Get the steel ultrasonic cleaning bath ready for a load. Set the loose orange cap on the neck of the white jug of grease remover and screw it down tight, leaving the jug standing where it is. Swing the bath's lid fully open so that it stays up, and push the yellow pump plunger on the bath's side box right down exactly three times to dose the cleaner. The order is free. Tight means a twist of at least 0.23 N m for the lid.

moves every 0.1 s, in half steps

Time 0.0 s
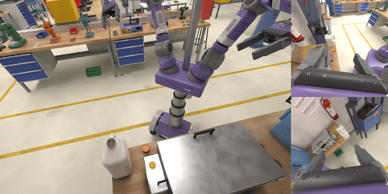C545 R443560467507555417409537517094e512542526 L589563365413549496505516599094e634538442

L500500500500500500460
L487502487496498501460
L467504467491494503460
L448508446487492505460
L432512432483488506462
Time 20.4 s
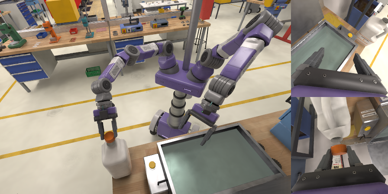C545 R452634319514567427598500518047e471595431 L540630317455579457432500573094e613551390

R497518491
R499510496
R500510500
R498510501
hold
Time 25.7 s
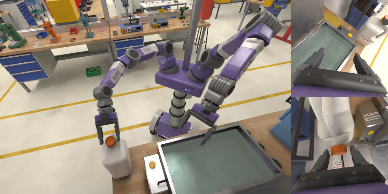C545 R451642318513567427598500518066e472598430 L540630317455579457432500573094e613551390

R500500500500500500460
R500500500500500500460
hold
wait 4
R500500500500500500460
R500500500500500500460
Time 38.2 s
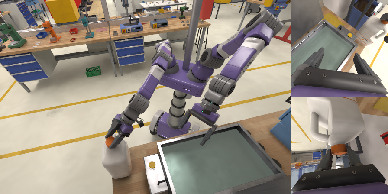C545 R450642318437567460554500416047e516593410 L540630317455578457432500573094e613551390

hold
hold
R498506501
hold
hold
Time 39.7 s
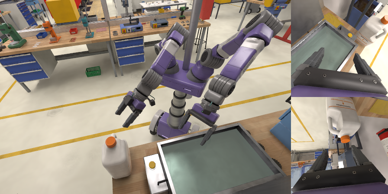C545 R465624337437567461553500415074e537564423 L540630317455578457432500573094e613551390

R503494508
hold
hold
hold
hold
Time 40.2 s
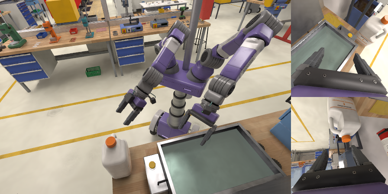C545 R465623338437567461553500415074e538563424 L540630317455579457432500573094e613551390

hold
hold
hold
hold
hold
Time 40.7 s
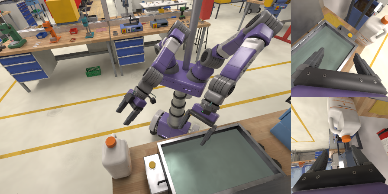C545 R465623338437567461553500415074e538563424 L540630317455578457432500573094e613551390

hold
hold
hold
hold
hold
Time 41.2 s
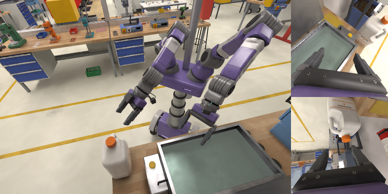C545 R465623338437567461553500415074e538563424 L540630317455578457432500573094e613551390

done
